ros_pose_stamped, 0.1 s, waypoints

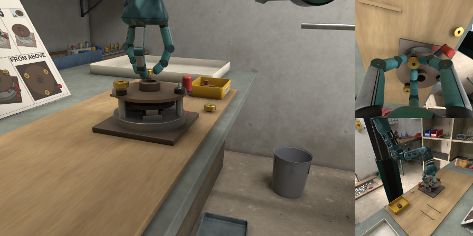R 475 211 120, -1 0 -100, -100 1 1, 33, tips 0 -27 153, 18 10 151, -23 13 152. Base. Camera 21 681 237, 58 -74 -34, -78 -62 2
pose: {position: {x: 0.4746, y: 0.2113, z: 0.1201}, orientation: {x: 0.704, y: -0.710, z: -0.004, w: 0.006}}
gripper: {position: 0.0326}
thumb: {thumb_x: 0.0000, thumb_y: -0.0266, thumb_z: 0.1525}
index: {index_x: 0.0181, index_y: 0.0104, index_z: 0.1510}
middle: {middle_x: -0.0227, middle_y: 0.0131, middle_z: 0.1524}
base: {forward: 0.0000, left: 0.0000, turn_left: 0.000}

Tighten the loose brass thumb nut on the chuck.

pose: {position: {x: 0.4863, y: 0.2237, z: 0.1198}, orientation: {x: 0.803, y: -0.597, z: 0.002, w: 0.000}}
gripper: {position: 0.0338}
thumb: {thumb_x: 0.0000, thumb_y: -0.0265, thumb_z: 0.1525}
index: {index_x: 0.0200, index_y: 0.0120, index_z: 0.1521}
middle: {middle_x: -0.0231, middle_y: 0.0136, middle_z: 0.1522}
base: {forward: -0.0001, left: 0.0000, turn_left: 0.001}
